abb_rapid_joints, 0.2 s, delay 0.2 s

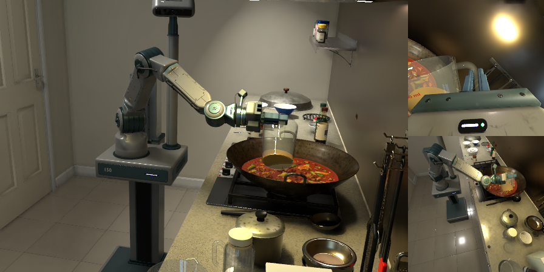R joints -35 37 23 84 114 40 -5, 427 662 349, -1 100 -1, 67 1 74, 9. Torso joints 555. Camera 1737 652 691, -94 -18 -30, -20 98 3
MoveAbsJ [-34.8,36.7,23.0,84.2,113.6,39.6,-4.6], vmax, fine, tool0;
g_MoveTo 9.4;
Set_torso [555.1];

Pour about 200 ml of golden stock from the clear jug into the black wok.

MoveAbsJ [-33.7,37.8,23.9,82.3,111.6,39.5,3.1], vmax, fine, tool0;
g_MoveTo 0.0;
